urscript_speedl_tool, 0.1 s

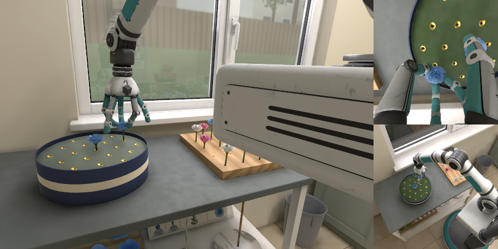R -204 198 689, -3 100 -3, -86 -1 51, 38, tips 0 -26 147, 89 -29 145, 16 22 147, -16 22 147, -89 -29 145. Base. Camera 347, 1 28 96, 100 -3 0

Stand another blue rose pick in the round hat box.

speedl(in_tool([-0.001, 0.000, 0.020, 0.00, 0.00, 0.00]), a=5)
rq_move(219)
set_thumb([0.000, 0.000, 0.000])
set_index([0.000, 0.000, 0.000])
set_middle([0.000, 0.000, 0.000])
set_ring([0.000, 0.000, 0.000])
set_little([0.000, 0.000, 0.000])
set_base([0.000, 0.000, 0.00])
